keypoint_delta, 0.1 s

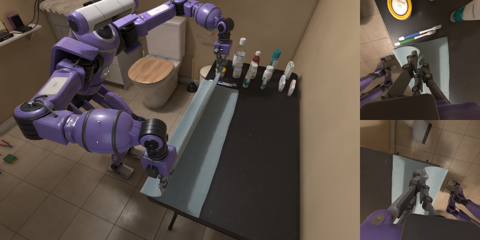R -54 677 350, 8 100 -3, -92 8 37, 2. L 248 677 1089, 4 100 -2, 93 -4 -38, 2. Camera 833, 0 72 69, 100 0 0

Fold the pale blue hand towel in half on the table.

R521532489524493488516499491 L526531491518496494510500498
